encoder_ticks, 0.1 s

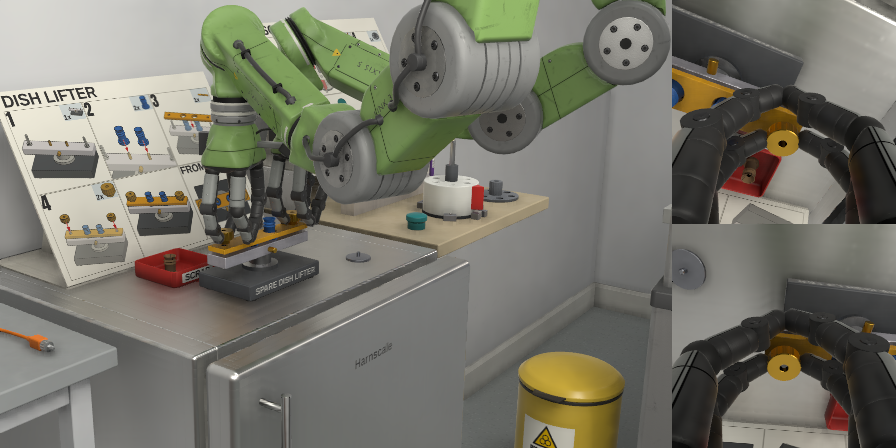R joints -12 -7 50 69 119 148 39, 490 -115 89, 0 0 -100, -4 100 0, 0, tips 18 -4 146, 18 7 146, -18 18 146, -18 -18 146. L joints -22 10 28 77 114 155 61, 504 25 94, 0 0 -100, -25 97 0, 0, tips 18 4 146, 18 -7 147, -18 -18 146, -18 17 146. Torso joints 786. Base. Camera -214 927 422, 51 -82 -27, -85 -53 1
1916,1970,2619,2838,3406,3736,2488,0,18,-4,146,18,7,146,-18,18,146,-18,-18,146,1794,2167,2371,2919,3343,3810,2740,0,18,4,146,18,-7,147,-18,-18,146,-18,17,146,786,0,0,2048

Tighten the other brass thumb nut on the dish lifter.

1915,1970,2619,2838,3405,3737,2489,0,18,5,141,18,-7,139,-18,5,141,-18,-4,141,1794,2167,2372,2920,3343,3811,2740,0,18,-14,136,18,20,131,-18,6,135,-18,-7,134,786,0,0,2048
